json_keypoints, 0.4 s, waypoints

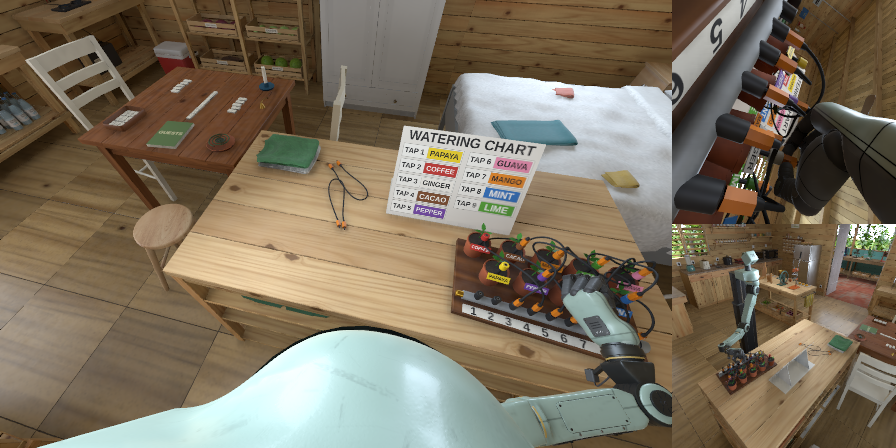R 546 -526 955, 90 -43 -8, 44 87 24, 0, tips 19 44 128, 25 66 131, 8 54 76, -14 52 67. Base. Camera 101 20 1575, 59 15 -79, 25 -97 0
{"arm": {"points": [438.8, -474.1, 965.6, 542.1, -534.7, 953.0, 550.9, -517.4, 957.8], "thumb": [19.4, 43.9, 128.1], "index": [24.9, 66.4, 130.8], "middle": [8.1, 53.8, 75.9], "ring": [-13.6, 52.0, 67.0]}, "base": [0.0, 0.0, 0.000]}

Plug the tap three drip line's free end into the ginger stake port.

{"arm": {"points": [438.7, -473.3, 959.8, 542.0, -533.9, 946.8, 550.8, -516.6, 951.7], "thumb": [22.7, 56.9, 121.7], "index": [27.4, 52.9, 123.3], "ring": [-13.6, 52.2, 67.7]}, "base": [-0.1, 0.0, 0.000]}
